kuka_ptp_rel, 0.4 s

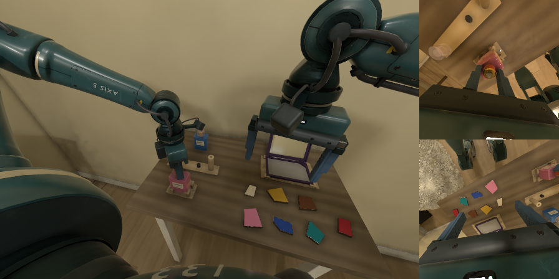R joints 107 13 -78 101 -70 101 -88, 352 15 1016, 0 0 -100, 0 100 0, 110. L joints -28 128 22 131 -71 61 14, 333 269 877, 0 0 -100, -63 -78 0, 34. Torso joints 286. Base. Camera 106 41 1228, 71 37 -60, 47 -88 0

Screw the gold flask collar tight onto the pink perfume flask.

R: PTP_REL {A1 -0.08, A2 0.04, A3 -0.06, A4 0.11, A5 -0.08, A6 -0.08, A7 0.03}
L: PTP_REL {A1 2.78, A2 5.25, A3 -4.91, A4 0.40, A5 2.86, A6 -5.65, A7 46.24}
SET_torso({t1 0.9})
